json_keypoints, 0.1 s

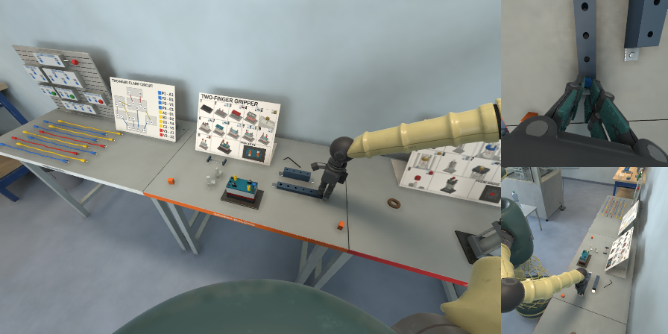R 603 -376 47, 0 0 -100, 73 -68 0, 11. Base. Head -6 45. Camera 131 -10 705, 70 -7 -71, -11 -99 0
{"arm": {"points": [602.7, -375.3, 166.5, 591.3, -365.0, 46.5, 614.5, -386.4, 46.6]}, "base": [0.0, 0.0, 0.000], "head": [-0.106, 0.790]}

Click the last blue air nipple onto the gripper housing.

{"arm": {"points": [601.8, -374.8, 172.5, 594.8, -368.4, 52.5, 609.7, -382.1, 52.6]}}
